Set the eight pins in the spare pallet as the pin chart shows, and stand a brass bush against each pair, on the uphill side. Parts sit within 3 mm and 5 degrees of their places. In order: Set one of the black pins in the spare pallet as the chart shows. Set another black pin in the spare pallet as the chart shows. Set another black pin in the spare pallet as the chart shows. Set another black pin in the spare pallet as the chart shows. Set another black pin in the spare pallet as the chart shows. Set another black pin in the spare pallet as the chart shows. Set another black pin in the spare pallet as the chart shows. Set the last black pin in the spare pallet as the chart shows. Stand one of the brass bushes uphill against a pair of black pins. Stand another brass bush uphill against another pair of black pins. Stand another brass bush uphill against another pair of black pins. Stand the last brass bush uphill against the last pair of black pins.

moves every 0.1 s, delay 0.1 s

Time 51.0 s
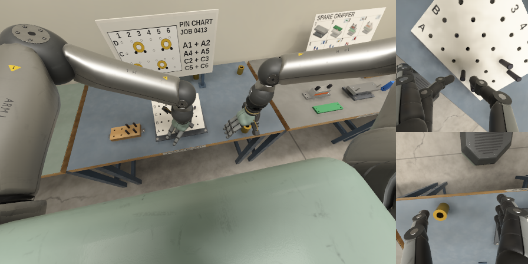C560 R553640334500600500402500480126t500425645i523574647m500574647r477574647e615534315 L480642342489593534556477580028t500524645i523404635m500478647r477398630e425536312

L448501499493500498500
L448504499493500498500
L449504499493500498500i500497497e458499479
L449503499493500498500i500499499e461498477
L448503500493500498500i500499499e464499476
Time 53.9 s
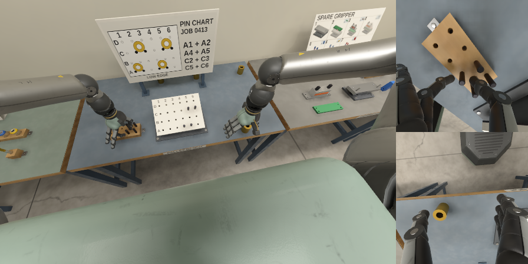C560 R553639334500600500402500480126t500425645i523574647m500574647r477574647e616534315 L405657341500600500554500584027t500523645i523399631m500479647r477398629e378543285

Lt500494499i500498498m500506499
Lt500494500m500506500
Lt500494500m500506500
Lt500495500m500505500
Lt500497499m500504498
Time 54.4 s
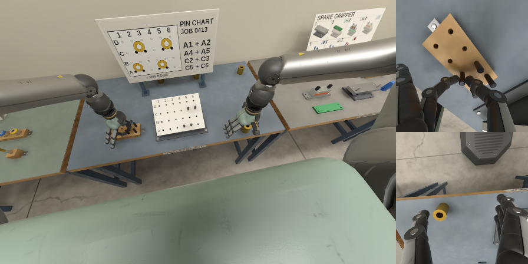C560 R553639334500600500402500480126t500425645i523574647m500574647r477574647e616534315 L405657341500600500554500584010t500515645i523400632m500487647r477398629e378543285

Lt500492496i500499499m500513494r500503503
Lt500487494i500503502m500521490r500505504
Lt500486493i500506505m500523488r500506505
L501497499t500486493i500506505m500523488r500506505
L501487500t500488495i500504503m500520491r500506505
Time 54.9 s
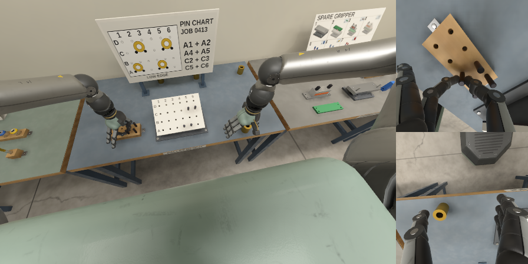C560 R553639334500600500402500480126t500425645i523574647m500574647r477574647e616534315 L405657341500600500554500584006t500513645i523405636m500489647r477402633e378543285

L502475501501500500500t500493497i500504503m500513495r500507505
L510466504504500501500t500494498m500511496r500507504
L521462508507499502500m500512495r500507504
L532463512509499503500r500507504
L540468514510500504500i500501501m500511495r500507504
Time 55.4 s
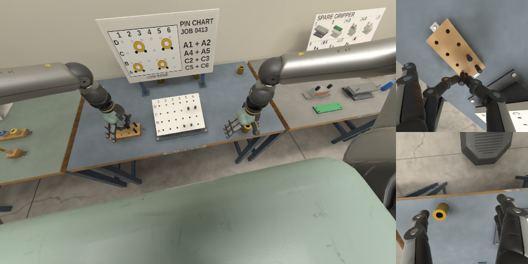C560 R554639334500600500402500480126t500425645i523574647m500574647r477574647e616534315 L409643343498600506554496584007t500513645i523410640m500488647r477412639e377537283

L545474513510500503500r500507504e520485518
L548479512509500503500r500507503
L550483511508500502500
L549488509506500501500
L551492508505500501500
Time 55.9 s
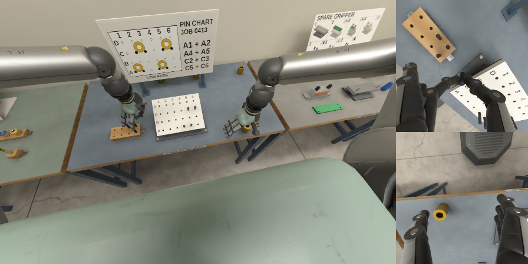C560 R553640334500600500402500480126t500425645i523574647m500574647r477574647e616535315 L434630351493597523554485583007t500513645i523412640m500489647r477422645e387530292

L553495508505500501500
L554495508505500502500
L551496507504500502500e546498522
L541502507504500501500e539502517
L529509508503500500500e528508512
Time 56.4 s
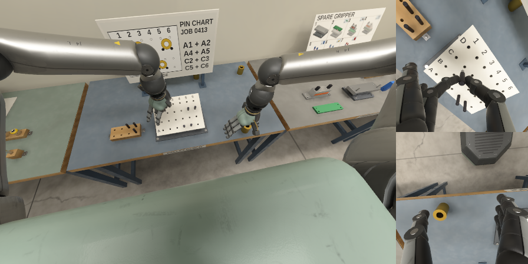C560 R553640334500600500402500480126t500425645i523574647m500574647r477574647e616534314 L465627357489594532555479581007t500513645i523411640m500489647r477423645e413529307

L513515508e517512508
L501518507
L497511503
hold
hold
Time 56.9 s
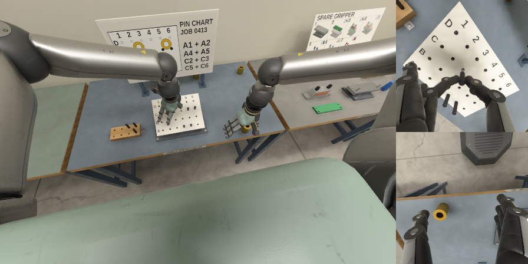C560 R553640334500600500402500480126t500425645i523574647m500574647r477574647e616534315 L470635361490594533555478581007t500513645i523411640m500489647r477423645e418534309

hold
L499499499
hold
L498499499
L497499499
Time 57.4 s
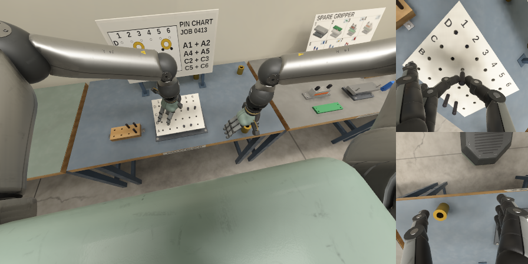C560 R553640334500600500402500480126t500425645i523574647m500574647r477574647e615535315 L470635361490594533555477580007t500513645i523411640m500489647r477423645e417534309

L498499499
hold
hold
L500500499
L500501499501500500500
L500502499
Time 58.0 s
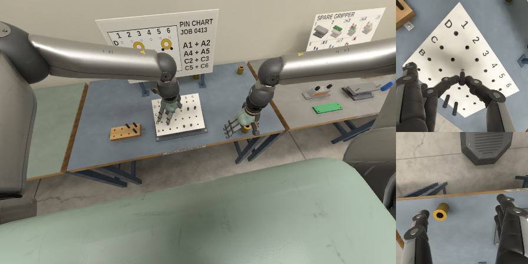C560 R553640334500600500402500480126t500425645i523574647m500574647r477574647e616535315 L469635361490594533555477580007t500513645i523411640m500489647r477423645e417534309

L500502499
L499502499
L499502499
L499501500
L499501500
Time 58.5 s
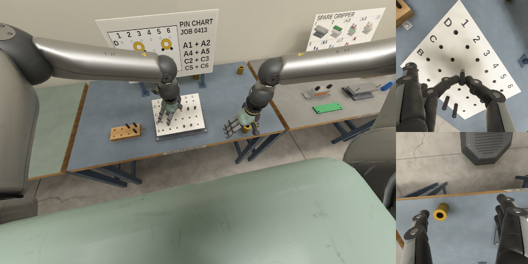C560 R553640334500600500402500480126t500425645i523574647m500574647r477574647e616535315 L470636361489593534555477580007t500513645i523411640m500489647r477423645e418535310

L499502500
L499503500
L499502500
L499502500
L499502500
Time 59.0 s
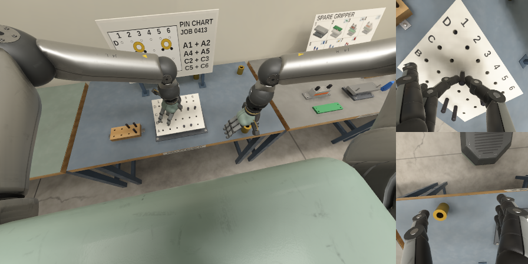C560 R553640334500600500402500480126t500425645i523574647m500574647r477574647e616535315 L469638362490593534555477580007t500513645i523411640m500489647r477423645e418536310

L499502499
L499502499
L499502500
L499502500
L499502500
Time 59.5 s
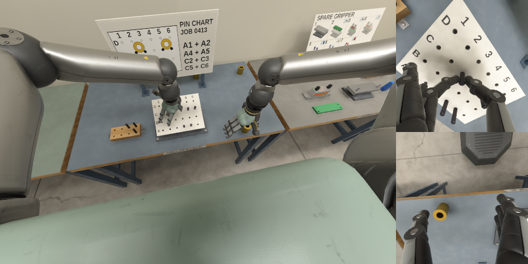C560 R553640334500600500402500480126t500425645i523574647m500574647r477574647e616535315 L469640363490593534555477580007t500513645i523411640m500489647r477423645e418537310

hold
Lt500492497m500512495
Lt500491496m500514494
Lt500489496m500517493
Lt500488495m500519492
L499499499t500494498m500510497
Lt500501500m500500501
